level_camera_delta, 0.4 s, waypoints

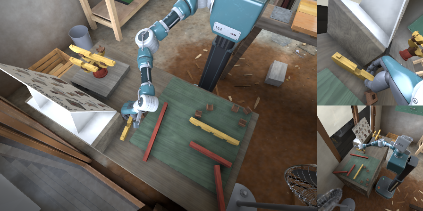R -154 839 371, -1 100 0, -95 0 31, 15, tips 15 31 124, 24 61 126, 7 61 125, -10 40 62, -21 39 56. Base. Camera 1707, 0 88 47, 100 0 0

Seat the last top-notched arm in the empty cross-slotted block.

R501469501500500500486t501517495i499490497m499491496r500500496l500501497 B500500500
